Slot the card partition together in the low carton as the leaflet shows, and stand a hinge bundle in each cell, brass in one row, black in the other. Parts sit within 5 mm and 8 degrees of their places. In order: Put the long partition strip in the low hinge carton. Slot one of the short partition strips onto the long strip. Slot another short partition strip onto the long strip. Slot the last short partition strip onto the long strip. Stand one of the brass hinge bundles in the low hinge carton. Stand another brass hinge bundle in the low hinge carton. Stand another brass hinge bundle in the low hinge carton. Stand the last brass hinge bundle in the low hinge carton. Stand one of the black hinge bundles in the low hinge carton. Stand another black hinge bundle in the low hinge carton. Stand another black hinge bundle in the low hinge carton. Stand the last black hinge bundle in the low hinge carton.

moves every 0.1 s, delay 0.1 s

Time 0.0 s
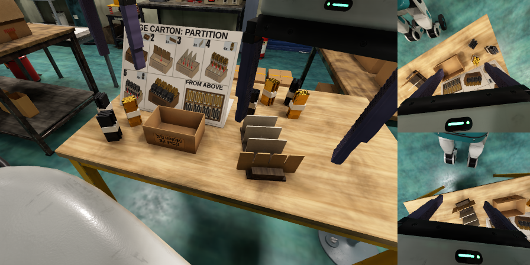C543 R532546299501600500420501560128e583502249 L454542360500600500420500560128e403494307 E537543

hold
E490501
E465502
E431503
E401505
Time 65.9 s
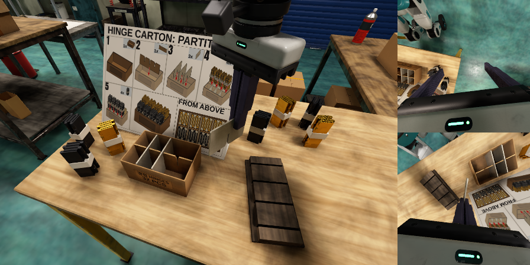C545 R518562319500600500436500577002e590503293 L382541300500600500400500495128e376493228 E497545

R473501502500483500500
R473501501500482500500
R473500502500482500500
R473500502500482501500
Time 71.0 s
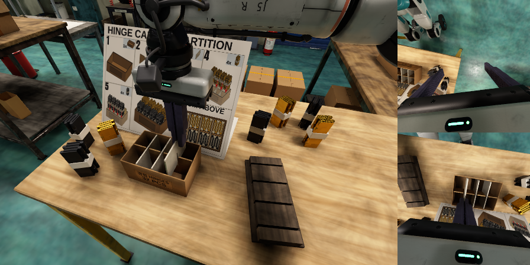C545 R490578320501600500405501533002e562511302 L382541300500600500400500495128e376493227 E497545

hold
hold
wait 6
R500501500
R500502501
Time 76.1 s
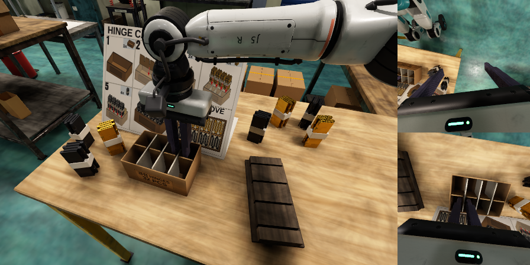C545 R490587321500600500405500533016e563516304 L382541300500600500400500495128e376493227 E497545

R499475500
R499471499500501500500
R501470500500507500500e499482494
R504471501500513500500
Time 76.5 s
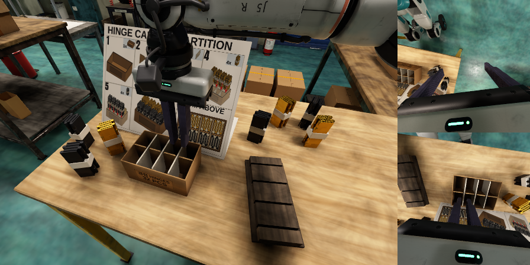C545 R490576320500600500406500534016e563512302 L382541300500600500400500495128e376493227 E497545

R509473502500517500500
R514475502500519500500
R521481502500519500500
R526488502499519500500
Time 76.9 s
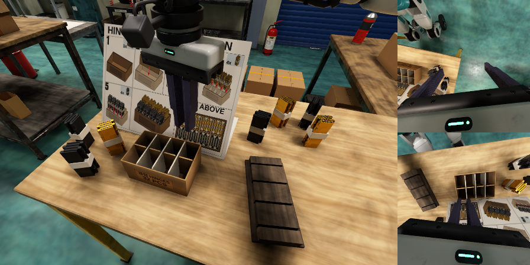C545 R494564321500600500418500558016e565505299 L382541300500600500400500495128e376493227 E497545

R529494503499519500500
R530498503500519499500
R531500504500519499500
R531500504500519500504
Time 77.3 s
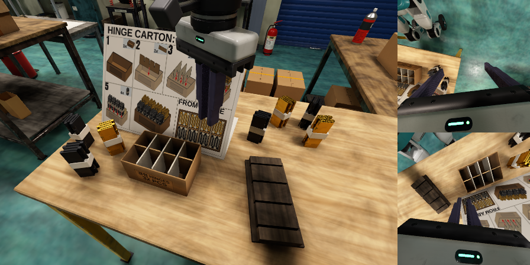C545 R507562323500600500438500579016e576503297 L382541300500600500400500495128e376493227 E497545

R531500504500519500500e525497491
R530499504500519500509e523496490
R530499505500518500500
R531501506499518499514
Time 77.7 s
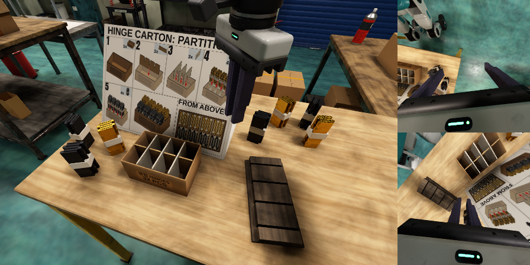C545 R520562325500600500464500593024e587502293 L382541300500600500400500495128e376493227 E497545

R530501508499519499500
R528500511500519500505
R527500513500519500500
R527500515500519500505
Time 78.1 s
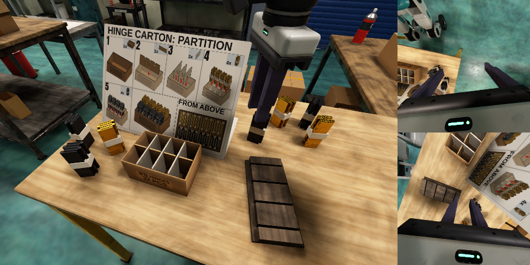C545 R533562329500600500492500600035e596503290 L382541300500600500400500495128e376493227 E497545

R525500518500519499500
R524500519500519499505
R522499521500519500500
R520499523501519500505e499498500
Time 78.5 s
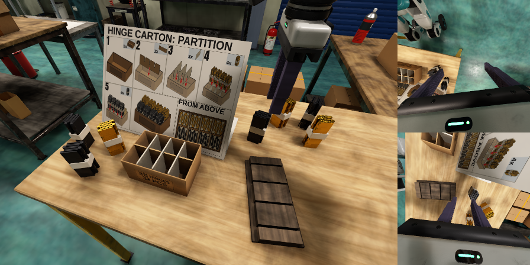C545 R544562337500600499521501598045e600504288 L382541300500600500400500495128e376493227 E497545

R519499524501518499500
R519499525500518499500
R519500525500519500500
R519501524501519500500
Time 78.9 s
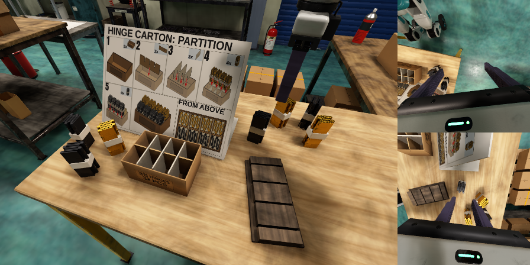C545 R553562348500600499548501588050e599505289 L382541300500600500400500495128e376493227 E497545

R519501523501519500500
R518501523500519499503
R518503523500519499500
R517507522501518500500
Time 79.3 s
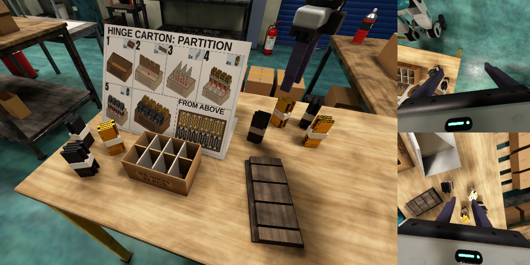C545 R561562358500600499572501570050e595506292 L382541300500600500400500495128e376493227 E497545

R513512517501516500500
R508515511501512499500
R503514505501507499500
R501511502
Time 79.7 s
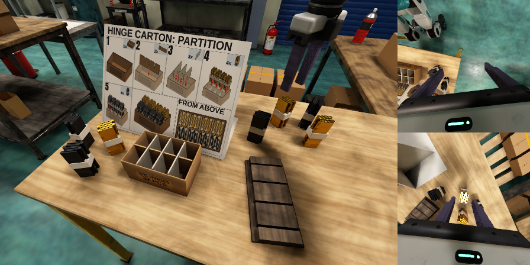C545 R566567364500600499585500553053e592509295 L382541300500600500400500495128e376493227 E497545

hold
R500502500
hold
hold
R500500500
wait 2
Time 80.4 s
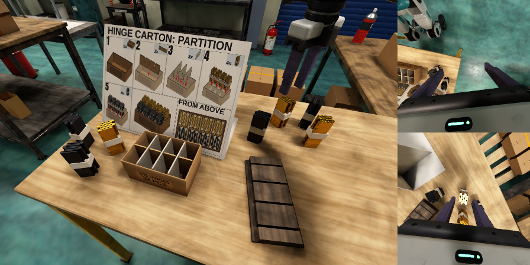C545 R566570365500600500585500552053e593510295 L382541300500600500400500495128e376493227 E497545

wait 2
R500502500
R500505499500501500497
R501508499500502500500
R501510499500502500500
R501513498500502500500
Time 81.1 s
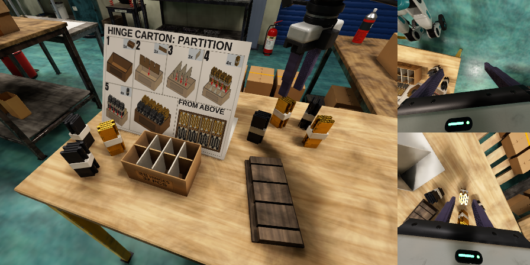C545 R566572364500600500586500551050e594511295 L382541300500600500400500495128e376493227 E497545

R501515498500502500496
R500516500
R500516500
R500514500
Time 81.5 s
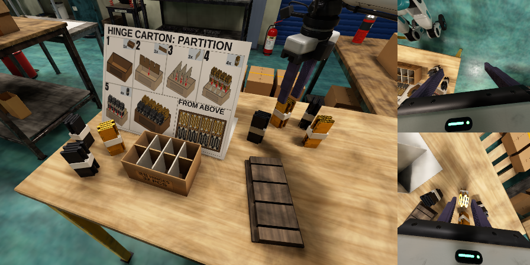C545 R566578364500600500587500549046e596513294 L382541300500600500400500495128e376493227 E497545

R500512500
R500509500
R500506501500501500497e499499500
hold
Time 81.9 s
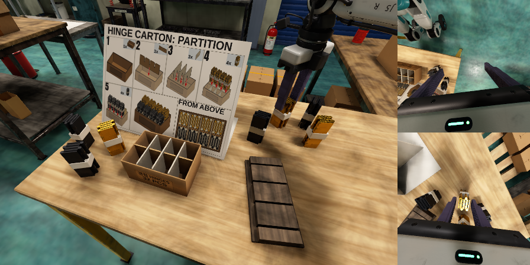C545 R566583364500600500587500549046e596516295 L382541300500600500400500495128e376493227 E497545

hold
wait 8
R500500500500500500460
R500500500500500500460
R500500500500500500460
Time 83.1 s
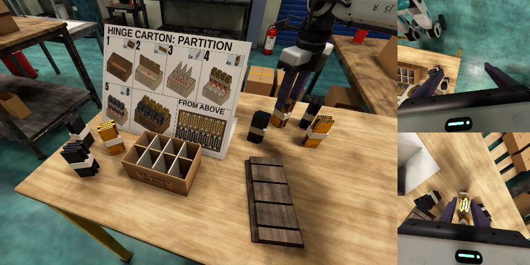C545 R566584364500600500588500548043e596515295 L382541300500600500400500495128e376493227 E497545

hold
R500500500500500500468
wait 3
R501497500
R501494499
R500488499500501500500
